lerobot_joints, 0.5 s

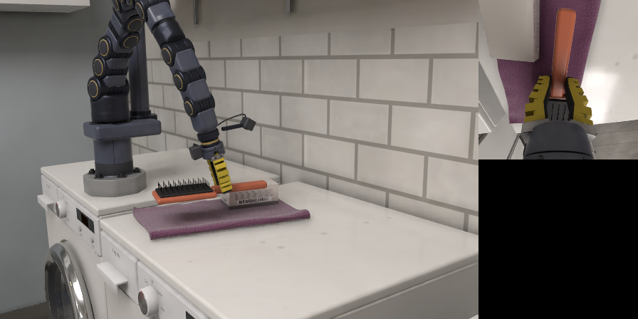R joints -15 16 14 26 -10 9 -75, 414 92 87, 5 24 -97, 97 -23 0, 19. Camera 1329 -448 353, -83 53 -20, 54 84 -2
{"j1.pos": -15.1, "j2.pos": 15.9, "j3.pos": 14.1, "j4.pos": 25.5, "j5.pos": -9.8, "j6.pos": 8.5, "j7.pos": -74.5, "grip.pos": 22}

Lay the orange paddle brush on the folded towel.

{"j1.pos": -16.1, "j2.pos": 17.3, "j3.pos": 14.9, "j4.pos": 25.2, "j5.pos": -10.1, "j6.pos": 7.6, "j7.pos": -75.5, "grip.pos": 8}
